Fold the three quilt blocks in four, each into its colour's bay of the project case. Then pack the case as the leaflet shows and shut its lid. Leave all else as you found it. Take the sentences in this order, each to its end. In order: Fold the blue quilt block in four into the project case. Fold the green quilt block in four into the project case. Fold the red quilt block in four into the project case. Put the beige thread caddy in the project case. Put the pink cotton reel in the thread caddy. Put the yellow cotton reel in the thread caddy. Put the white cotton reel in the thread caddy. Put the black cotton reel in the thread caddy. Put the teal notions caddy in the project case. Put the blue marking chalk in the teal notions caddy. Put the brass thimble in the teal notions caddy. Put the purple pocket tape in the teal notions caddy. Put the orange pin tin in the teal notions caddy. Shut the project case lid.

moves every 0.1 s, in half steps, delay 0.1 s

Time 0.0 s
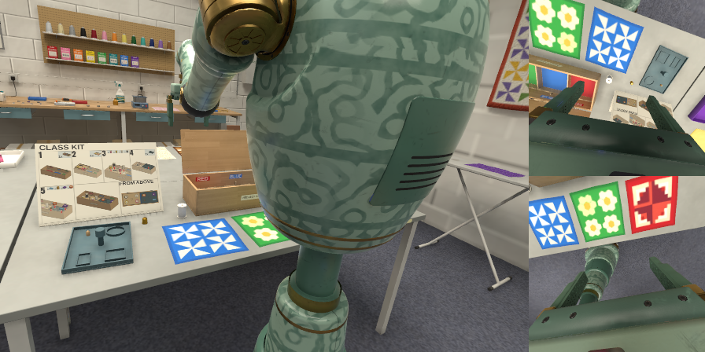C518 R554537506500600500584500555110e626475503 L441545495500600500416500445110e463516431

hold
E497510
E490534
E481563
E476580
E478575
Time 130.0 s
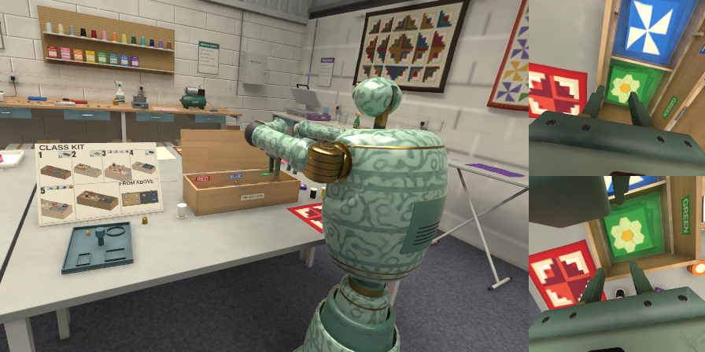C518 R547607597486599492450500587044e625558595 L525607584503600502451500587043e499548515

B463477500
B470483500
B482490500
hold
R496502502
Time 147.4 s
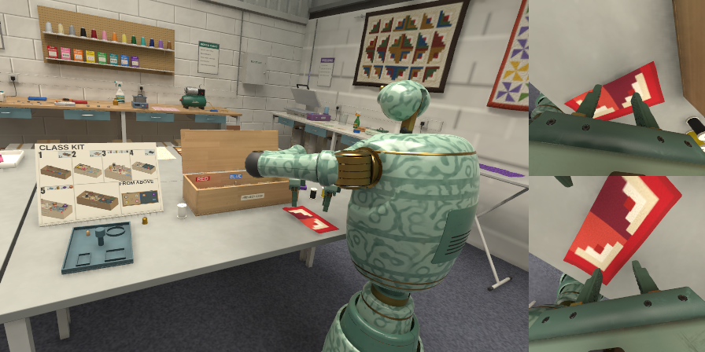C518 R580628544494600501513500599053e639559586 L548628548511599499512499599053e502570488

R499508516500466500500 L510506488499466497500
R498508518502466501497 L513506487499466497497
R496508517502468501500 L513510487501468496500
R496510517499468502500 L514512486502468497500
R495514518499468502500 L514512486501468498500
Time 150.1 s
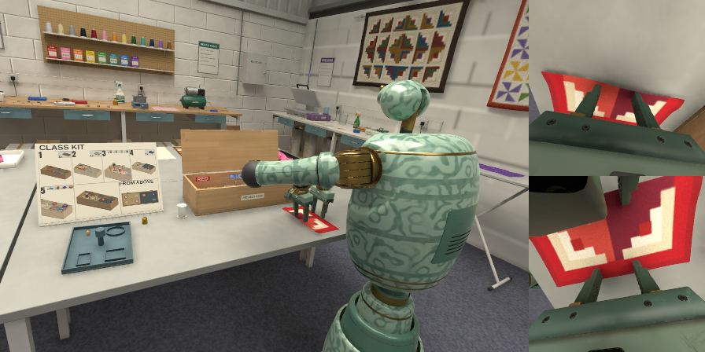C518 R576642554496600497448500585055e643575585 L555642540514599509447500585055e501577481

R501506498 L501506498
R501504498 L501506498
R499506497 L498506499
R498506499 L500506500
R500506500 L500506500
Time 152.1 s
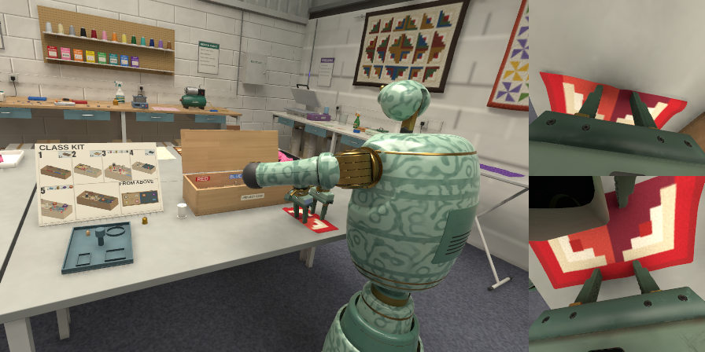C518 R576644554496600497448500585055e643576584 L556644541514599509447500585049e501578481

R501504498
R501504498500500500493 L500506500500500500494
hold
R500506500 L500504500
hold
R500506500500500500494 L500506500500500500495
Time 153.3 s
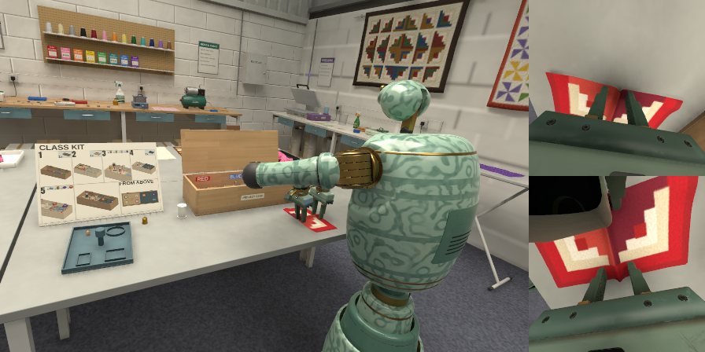C518 R576644553496600498448500585038e643576584 L556644541514599509447500585031e501578481

hold
R500504500500500500493 L500506500500500500495
R500506500
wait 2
R500506500500500500495 L500506500500500500494
hold
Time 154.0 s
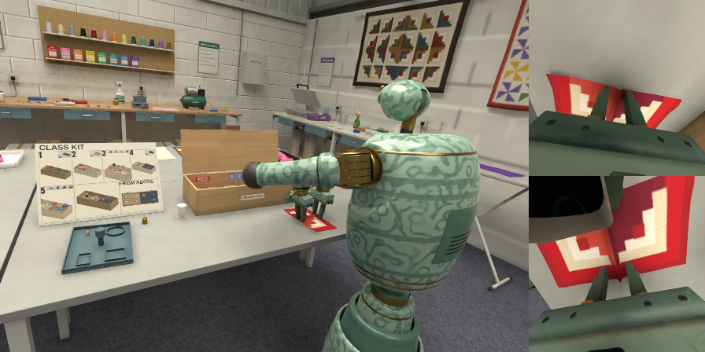C518 R576644553496600498448500585027e643576584 L556644541514599509447500585021e501578481

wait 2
R500504500500500500493 L500506500500500500494
hold
R502506501
hold
R500506500499500502495 L498506499500500500494
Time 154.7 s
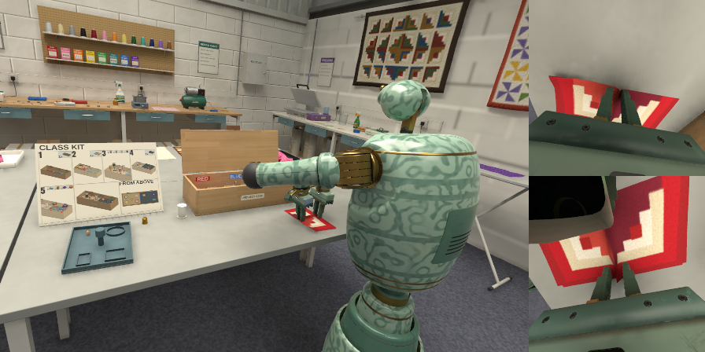C518 R576644553496600498448500585020e643576584 L556644541514599509447500585015e501578482

hold
hold
hold
R502506501500500500494 L500506500500500500497
hold
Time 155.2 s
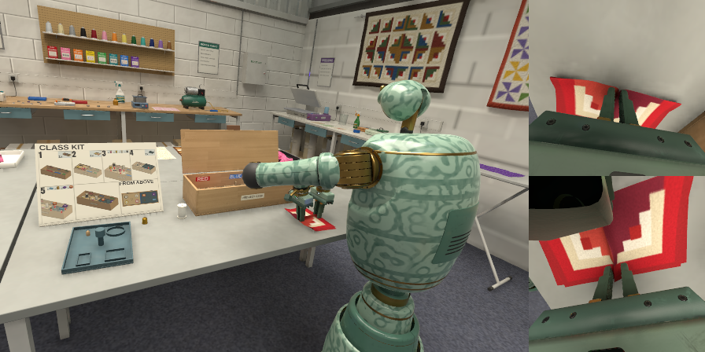C518 R576644553495600497448500585011e643576584 L555644541514599509447500585004e501578481

L501506498500500500503
R500500500 L500500500
hold
hold
R501500498500500500504
hold
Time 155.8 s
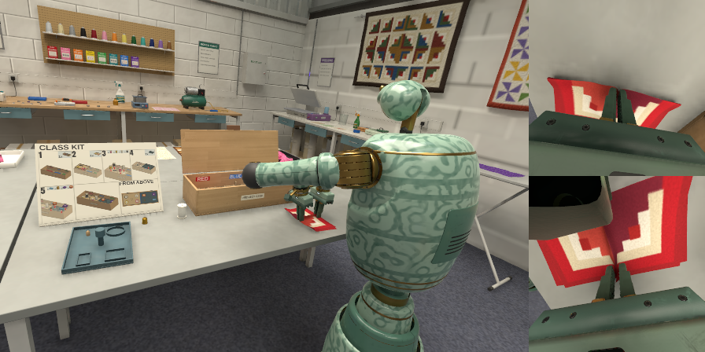C518 R576644553495600497448500585011e643576584 L555644541514599509447500585005e501578481

R500500500500500500496
hold
R500502500500500500504
L500504500
R501504498 L502506501
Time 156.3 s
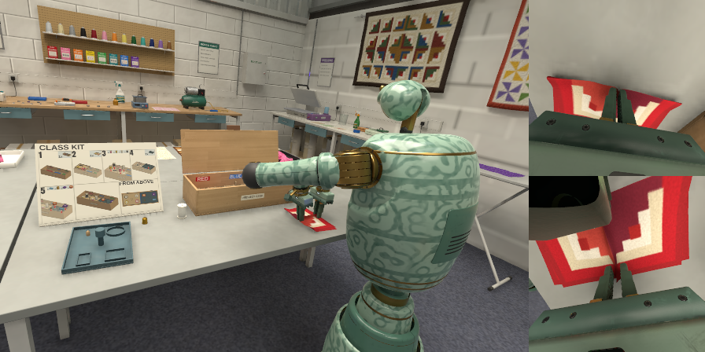C518 R576644554495600497448500585014e643576584 L555644541514599509447500585005e501578481

R501506498
hold
R500508500 L500508500
R500508500500500500496 L501508498500500500495
R501506498 L500506500
R500506500
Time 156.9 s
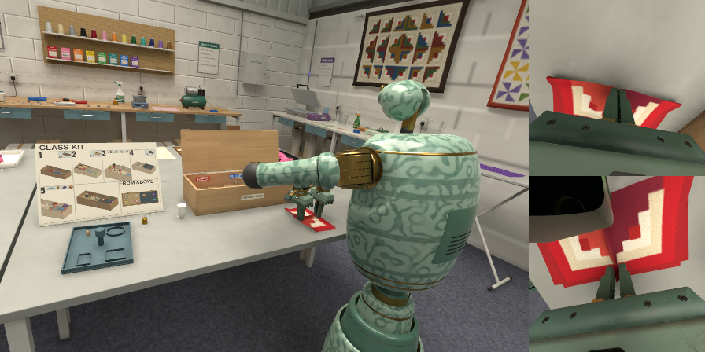C518 R576644553495600498448500585010e643576584 L556644541514599509447500585002e501578481

hold
R500506500500500500497
hold
R500506500500500500503
hold
R500508500499500502497
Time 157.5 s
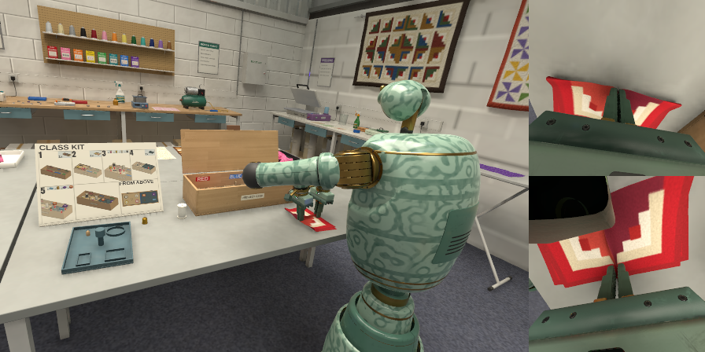C518 R576644553496600498448499585006e643576584 L556644541514599509447500585002e501578482

hold
R502506501500500500505
L500508500
R500506500500500500495
L500506500
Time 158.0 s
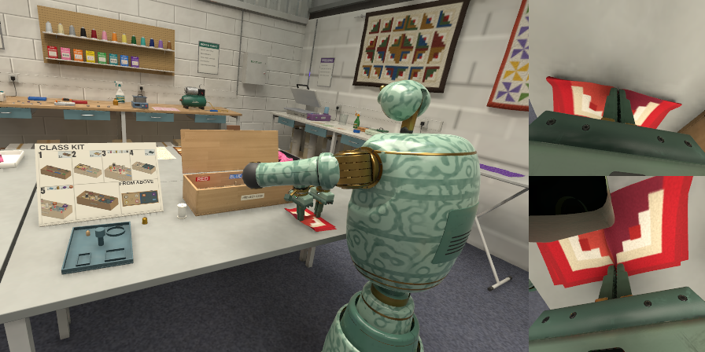C518 R576644553495600498447499585004e643576584 L556644541514599509447500585002e501578482

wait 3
R500508500
hold
hold
R500506500 L500508500
hold
hold
R503502499 L500502500
R501496498 L500496500
R500486500 L501488498
R501478498 L501478498
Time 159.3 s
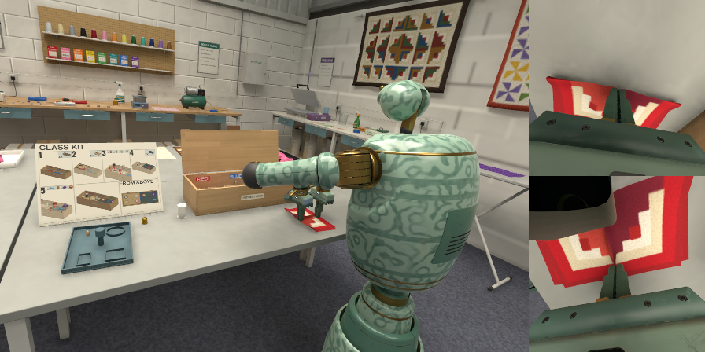C518 R576644553495600498448499585002e643576584 L555644541514599509447500585002e501578482

R501476498 L501476498
R500476500 L500476500
R500476500 L500476500
R500478500 L500476500
R500480500 L503480499
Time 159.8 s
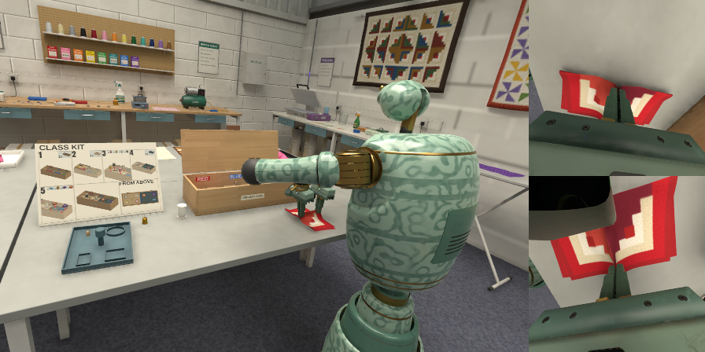C518 R576638553495600498447499585002e643572585 L555638541514599509447500585002e500574482

R500486500 L502486501
hold
R501498498
L501500498
hold
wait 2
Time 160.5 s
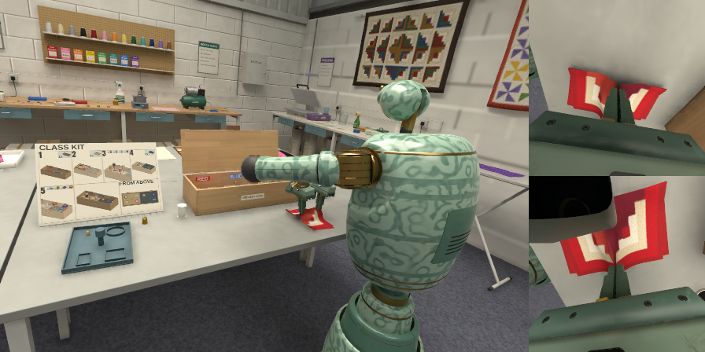C518 R576635553495600498448499585002e643570586 L556635541514599509447500585002e500572482

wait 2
R502488501 L501488498
R502476501 L501476498
R500464500 L500462500
R501456498 L498454499
R500450500 L498450499
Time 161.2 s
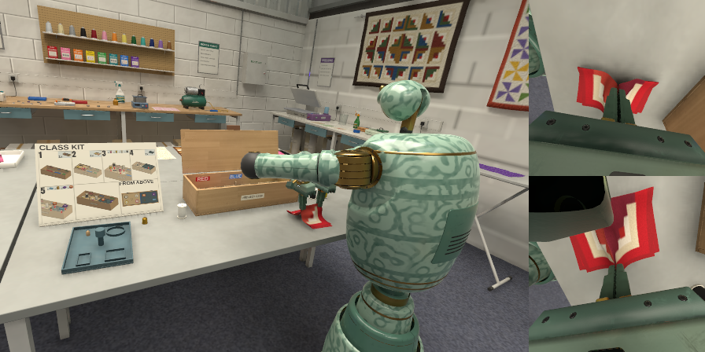C518 R576629553495600498447499585002e643567586 L556629541514599509447500585002e499570482

R500450500 L501450498
R500450500 L503450499
R500450500 L503450499
R500450500 L500450500
R500452500 L500450500
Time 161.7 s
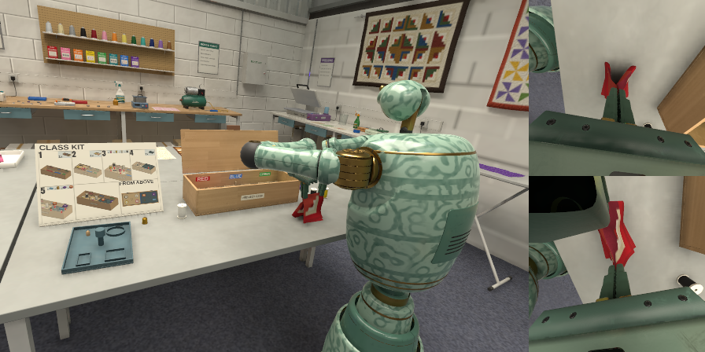C518 R576616554495600498448499585002e643557587 L556616541514599509447500585002e498561483

R499452502 L499450502
R499450504 L499450504
R499450509 L497450508
R498450511 L496450509
R497452512 L494452513500502500500
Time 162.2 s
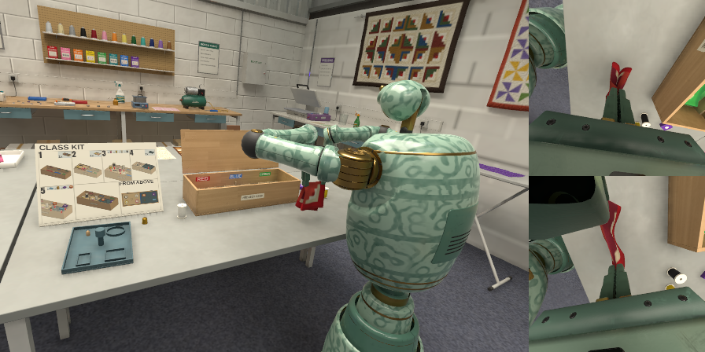C518 R575603555495600498447499585002e643548587 L555602542514599509447500585002e498552483

R496452514 L496452514
R496452517500502500500 L495452516
R495452518 L495452518
R495454518 L494452520
R492454519 L494454520
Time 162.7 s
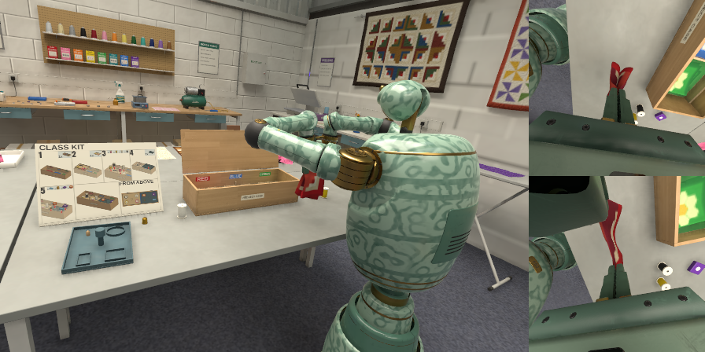C518 R574590560495600498448499586002e644539586 L554590547515599509448500585002e500544485

R493462517 L496462517
R495472511 L498474511
L498486506
R500494500
hold
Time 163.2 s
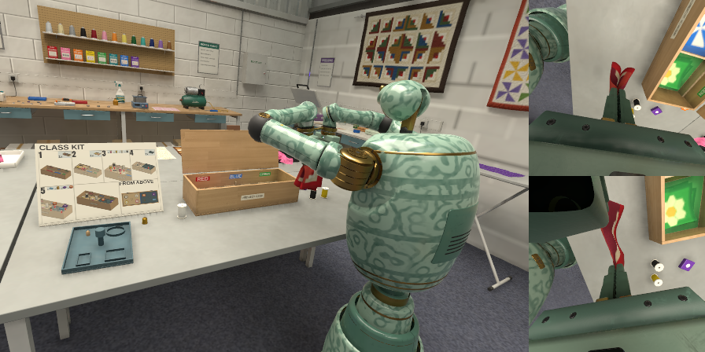C518 R572583563495600498448499586002e644534585 L553582550514599509448500585002e502539487

hold
hold
hold
hold
hold
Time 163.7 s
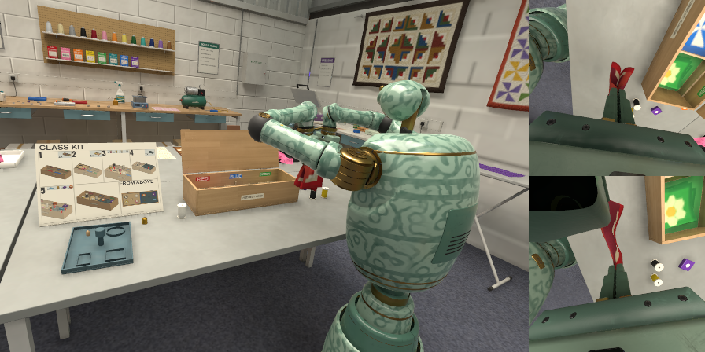C518 R573583563495600498448499586002e644534585 L553582550514599509448500585002e502539487

hold
hold
hold
hold
B501504500
B503512500
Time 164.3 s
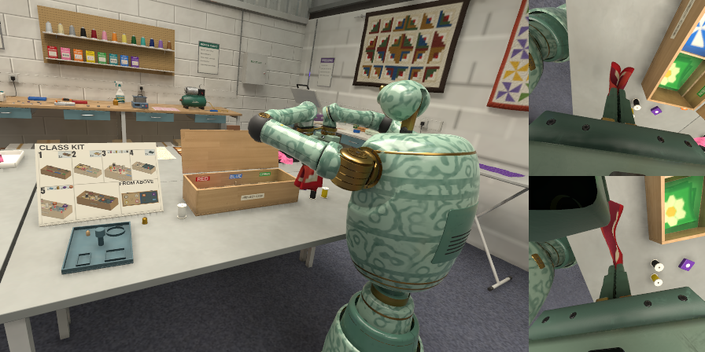C518 R572583563495600498448499586002e644534585 L552582550514599509448500585002e502539487

B506522500
B508531500
B511540500
B513548500
B514555500
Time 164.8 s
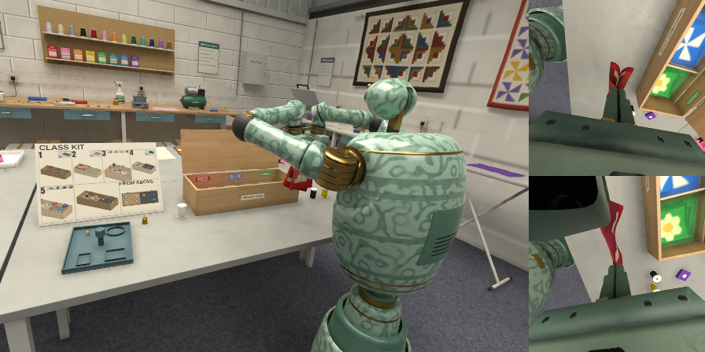C518 R557583558495600498448499586002e631534581 L537582545514599509448500585002e490539483

B516560500
B517564500
B518567500
B518567500
B517566500
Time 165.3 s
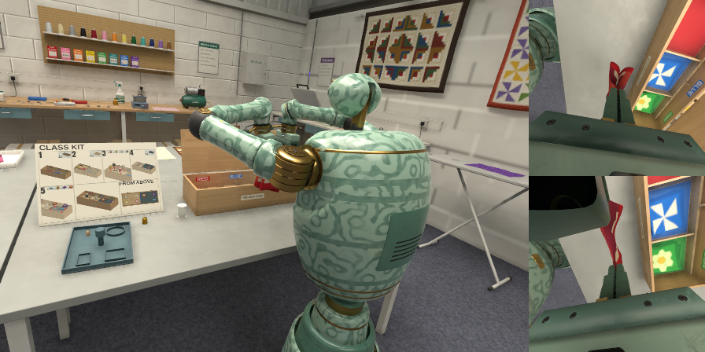C518 R524583547495600498448499586002e600534570 L504582534514599509448500585002e458539472

B517564500
B516560500
B514554500
B512547500
B510539500
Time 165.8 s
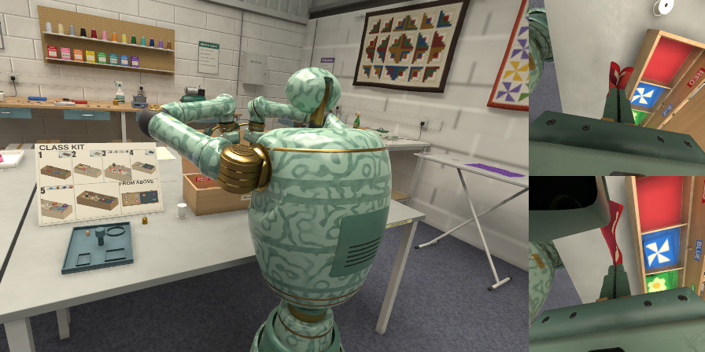C518 R493583536495600498448500586002e568534559 L473583523515599509448500585002e426539461

B508530500
B506520500
B503510500
hold
hold
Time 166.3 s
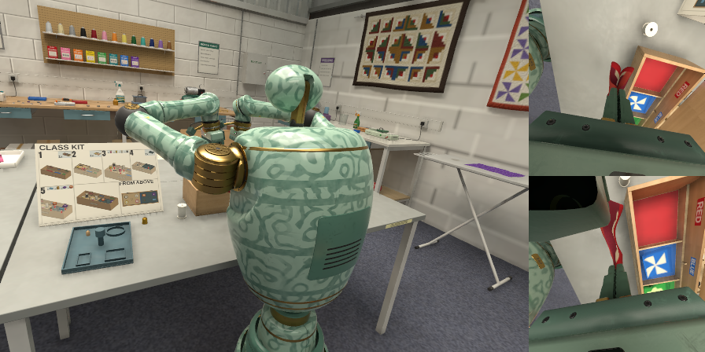C518 R481583532495600498448500586002e554534555 L461583520515599509448500585002e412539457

hold
hold
hold
hold
hold
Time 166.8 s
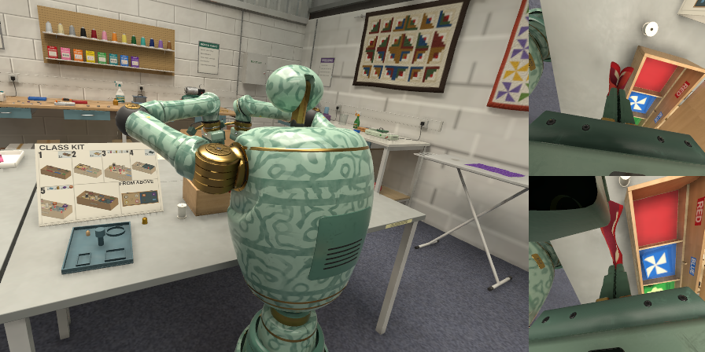C518 R482583532495600498448499586002e554534555 L462582520514599509448500585002e412539457

hold
hold
hold
hold
hold
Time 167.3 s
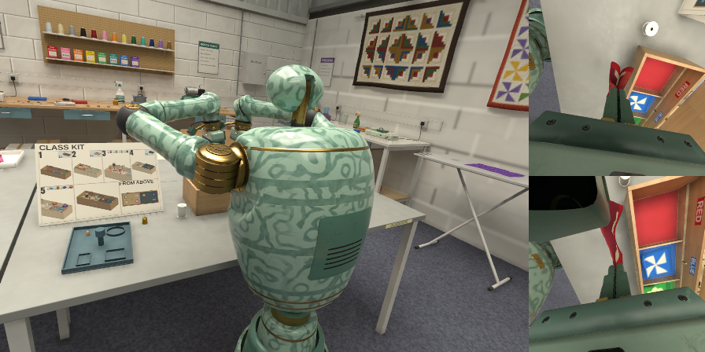C518 R482583533495600498448499586002e554534555 L462582520514599509448500585002e412539457

hold
hold
R493498510502500501500 L492498512502500501500
R485496523503500502500 L483496525503500502500
R475496538505502503500 L475494538505502503500
R468496548507502504500 L468494548507502504500
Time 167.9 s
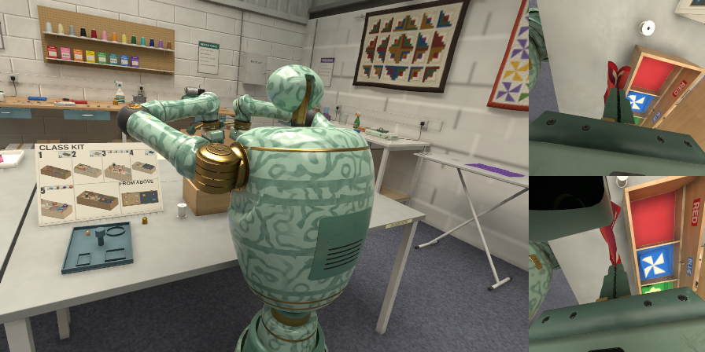C518 R480582535494600499448498586002e553535555 L460582522514599510448499585002e412539458

R466496552507502504500 L466496555508502506500
R467496553508502506500 L466498555508500506500
R469496551508502506500 L469498551509502504500
R470498549508502506500 L470496549509502504500
R471498548508502506500 L471498548508502506500
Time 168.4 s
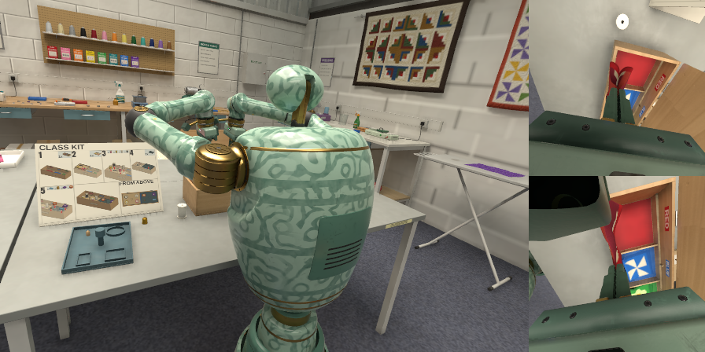C518 R472582549491600504450492586002e548537553 L451581536511598515450492586002e416541463

R472498546508502506500 L471500548508500506500
R472504546511500505500 L471504548510500507500
R469512547514500507500 L471510548512500508500
R471526548513500509500 L472524549514500507500
R472536546513500509500 L474538547514500507500
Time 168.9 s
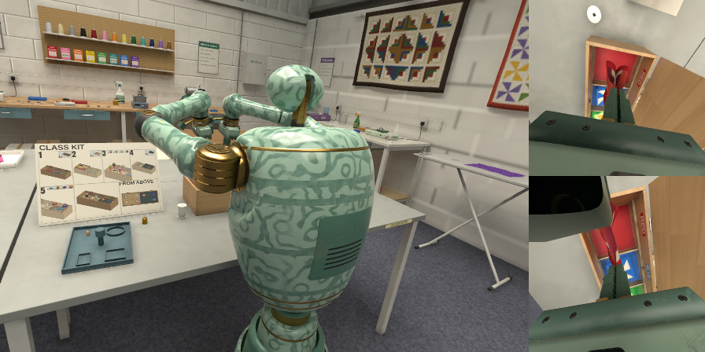C518 R464583561487598512451483586002e543540551 L443583549506597522451483586002e420544469

R475546541513500509500 L477548542513500509500
R479550536513500509500 L479552536513500509500
R485552526513500509500 L485552526514500507500
R489552517513500509500 L491552518514500507500
R492554512512500508500 L495554511513500506500
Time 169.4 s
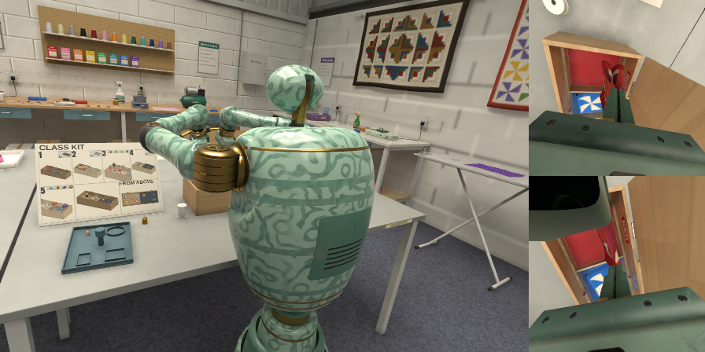C518 R458595572480595523453470583002e540550552 L437595560500594533453471583002e421554471

R494556513510500507500 L495556511510500507500
R490552519508500506500 L491552518508500506500
R484542528507500504500 L485542526507500504500
R483528529505500503500 L483528529505500503500
R486518524505500503500 L487518527505500503500
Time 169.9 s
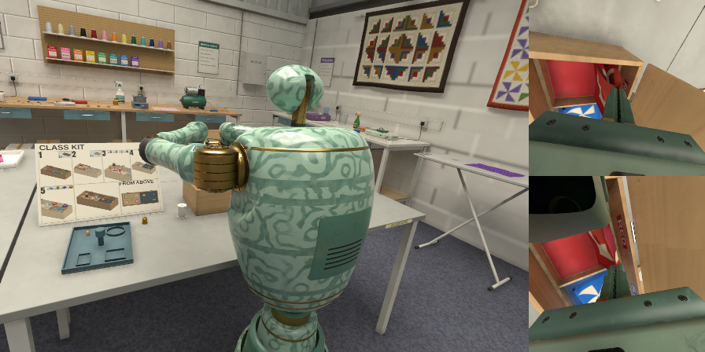C518 R455609577476592531455461580002e540559552 L434609565495591541454462580002e422563471

R491506513 L493508514
hold
hold
hold
hold
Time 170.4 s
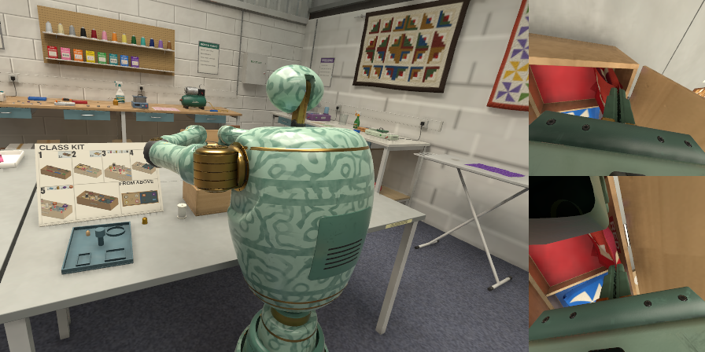C518 R453612580474591533455459579002e538561550 L432612568494590543455459579002e424565473

hold
L500496500
hold
hold
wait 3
R503504495498500499500 L503502492499500497500
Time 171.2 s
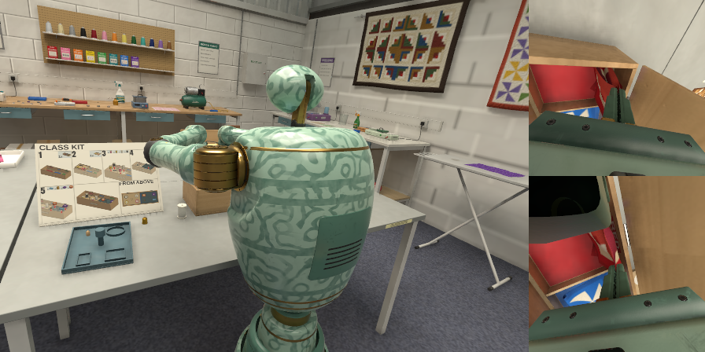C518 R453612581474591533455459579002e538561550 L432611568494590543455459580002e424564473

R508508488497500498500 L507506486
R512512479495500497500 L510510478495500497500
R513514473493500496500 L513514473493500496500
R517514471492500494500 L515514469492500494500
R518512469490500493500 L518514469490500493500
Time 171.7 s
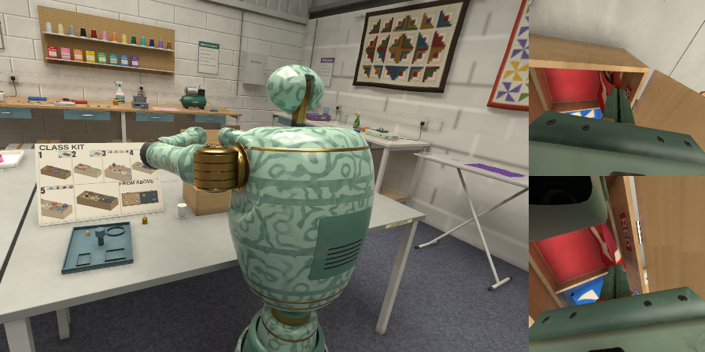C518 R455615576477593529454464581002e540562551 L435614563497592540454464581002e422566471

R518512469488500492500 L518512469487500491500
R517514471487500491500 L517514471486500493500
R516516472487500491500 L516516472487500494500
R515520474488500492500 L515518474488500492500
R515524474488500492500 L513522473488500492500
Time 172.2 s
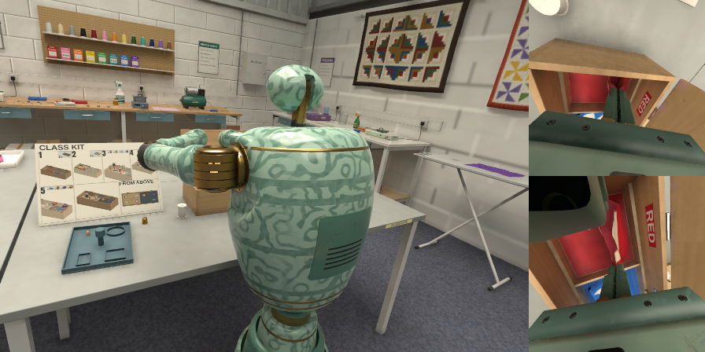C518 R459619568483597518452476584002e541563552 L439618556503596529452476584002e420567469

R514524476487500494500 L514524476488500492500
R512520482491500496500 L510522481491502496500
R509516487493500496500 L508516488492500497500
R506510492 L504508493497500498500
hold
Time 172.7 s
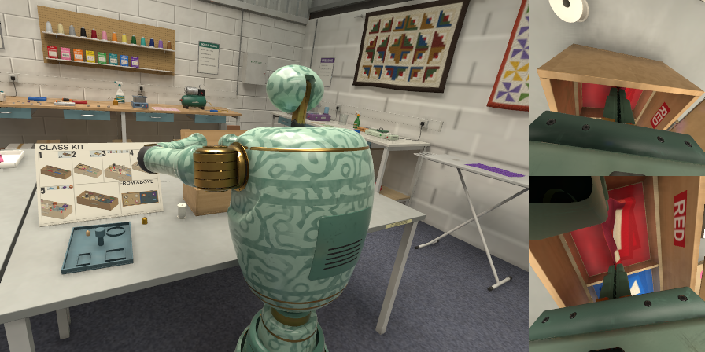C518 R462625564488599510451485586002e541566551 L442624551508597521451486586002e421569469

hold
L501498498
R502496501
R499490504502500501500 L499492502502500501500
R497482508505500503500 L497484508505500503500
R494474513508500506500 L495476516508500506500
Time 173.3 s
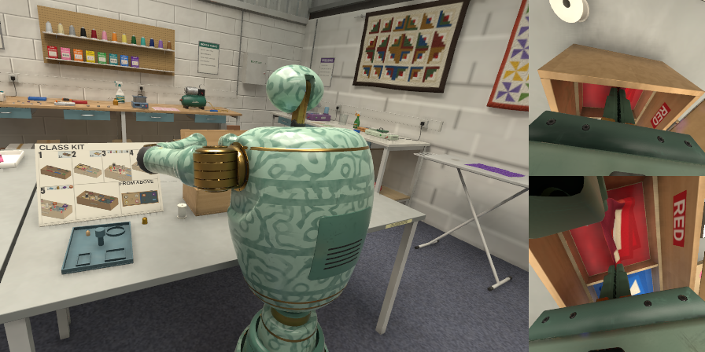C518 R462624564488599511451484586002e541566551 L442623551508597522451485586002e420569469

R490470519512500508500 L491472521512500508500e498482503
R487470523513500509500 L488472526513500509500
R486472524515500510500 L485474526513500509500
R482474527516500508500e499484502 L484476528515500510500
R480478530516500508500e496486499 L483476529517500511500
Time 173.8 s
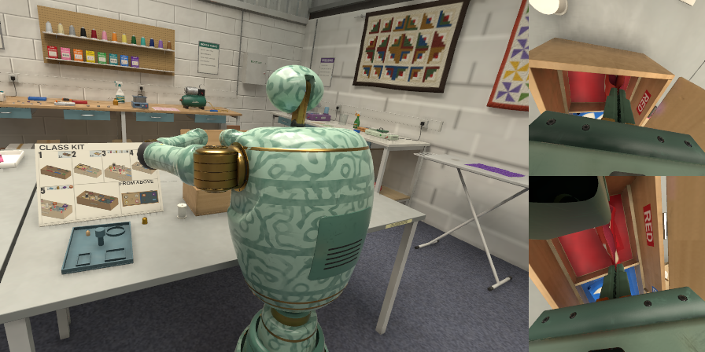C518 R459616570481596522453471583002e542563552 L438616558501595532452472584002e420566470

R480484534515500510500e495494497 L481484533518500509500
R480490537515498510500 L479490536516500508500
R483496532515500510500 L482498531514500507500
R486502524513500506500 L486502524512500508500
R493508510 L495508511
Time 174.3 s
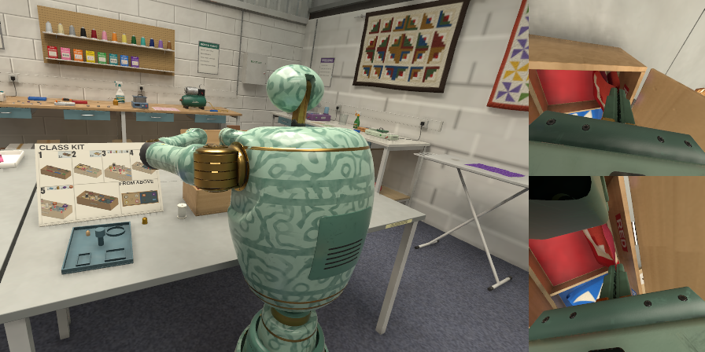C518 R454614579473590534456457578002e540561551 L433614566494589544455458579002e422566471

R501512498502500501500 L501512498
R503508495 L503508495
hold
L501498498498500499500
hold
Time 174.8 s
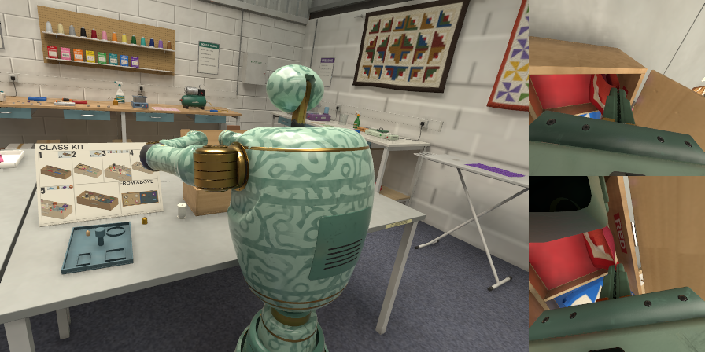C518 R453616579473589536456455578002e540563551 L433616567493589546456456578002e422567471

hold
hold
hold
hold
hold
hold
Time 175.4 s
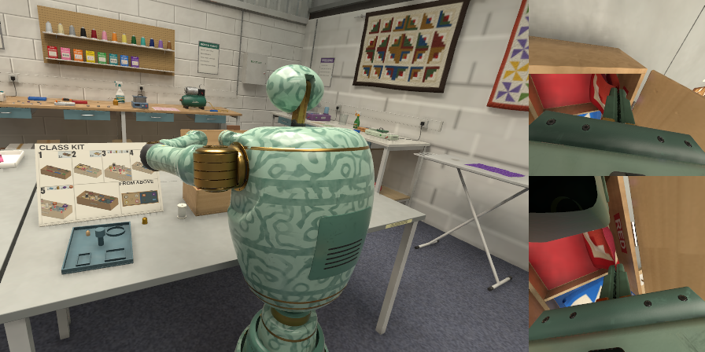C518 R453616579473589536456455578002e540563551 L433616567493589545456457578002e422567471

R506500492495500497500 L504500493497500498500
R508502484492500494500 L510500485493498496500
R514504476486500493500 L514500476487498491500
R518506469481500490500 L517502468482500488500
R520506466477500487500 L520504466480500487500
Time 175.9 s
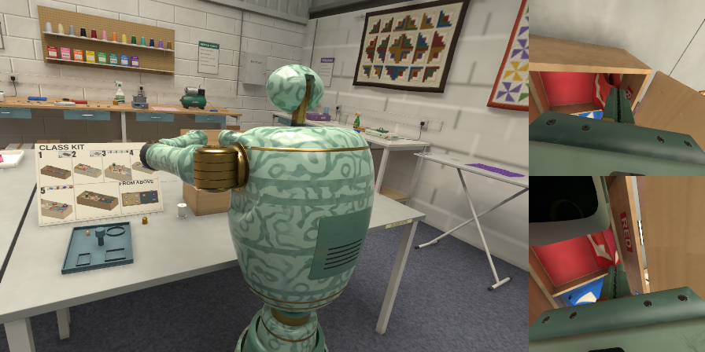C518 R455616576476592530454462580002e540563551 L435616564496591541454462580002e422566471

R519506464478500486500 L520506466477500487500
R520508466480500487500 L519510467479500488500
R519512467481500490500 L520512470481500490500
R519516472482500491500 L520516470482500491500
R516518472485500490500 L516520472484502492500
